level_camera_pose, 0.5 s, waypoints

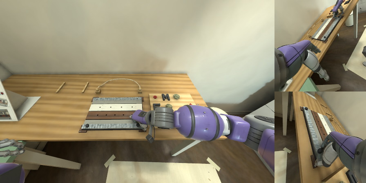R 7 505 215, 0 100 0, -77 -1 64, 16, tips 17 26 107, 17 71 108, 7 43 73, -10 40 64. L -458 392 28, 0 100 0, -50 0 -86, 93, tips 15 8 124, 21 -98 127, 4 -102 125, -12 -103 122. Base. Head 0 47. Camera 501, 0 73 69, 100 0 0
R502626304500600500423499564016t500500500i500500500m500500500r500500500 L386598257500600500450500414093t500500500i500500500m500500500r500500500 B500500500 E500500

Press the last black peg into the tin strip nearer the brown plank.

R502620304500600500423500564008t500505500i501492500r500500501 Li500496499
